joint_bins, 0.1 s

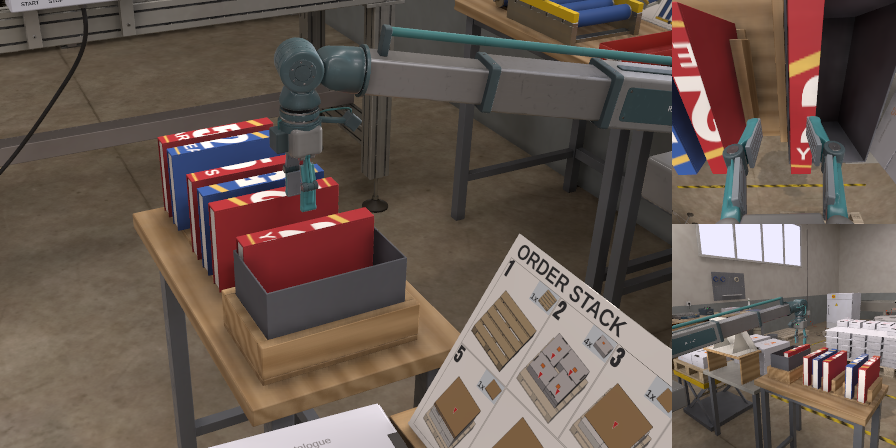R joints 14 99 194 182 0 -99 166, 848 -204 221, 0 0 -100, 0 100 0, 48. Torso joints 614. Camera 1401 1028 935, -39 -78 -50, -90 45 1

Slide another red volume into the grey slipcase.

133 128 130 130 128 128 123 127 128
